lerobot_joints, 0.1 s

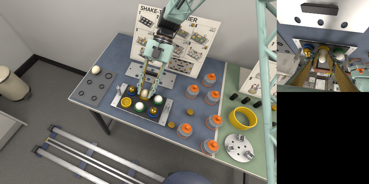R joints 53 45 100 28 74 20, 519 -394 58, 2 71 -71, -100 2 -2, 41. Torso joints 59. Base. Camera 404 -31 680, 20 -47 -86, -92 -39 0
{"j1.pos": 52.7, "j2.pos": 45.1, "j3.pos": 100.4, "j4.pos": 27.6, "j5.pos": 74.3, "j6.pos": 20.4, "grip.pos": 23, "t1.pos": 59.0, "forward.pos": 0.0, "left.pos": 0.0, "turn_left.pos": 0.0}

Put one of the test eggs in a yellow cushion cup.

{"j1.pos": 52.7, "j2.pos": 45.1, "j3.pos": 100.4, "j4.pos": 27.6, "j5.pos": 74.3, "j6.pos": 20.4, "grip.pos": 22, "t1.pos": 59.0, "forward.pos": 0.0, "left.pos": 0.0, "turn_left.pos": 0.0}
